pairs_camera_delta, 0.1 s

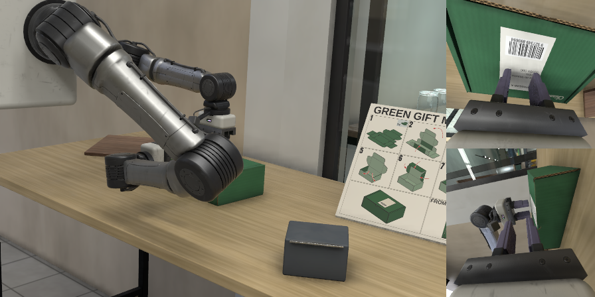R -105 27 1616, 71 -13 69, -4 97 23, 23. L -20 7 1768, -4 97 24, -69 -20 70, 35. Base. Camera 532, 4 -97 -24

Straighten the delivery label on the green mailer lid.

R: position x=-2 y=+1 z=-27 grip=+36 | L: position x=-13 y=+8 z=-9 rotation rx=-0.1 ry=-0.1 rz=+0.2 | base forward=+0 left=+0 turn_left=+0.0
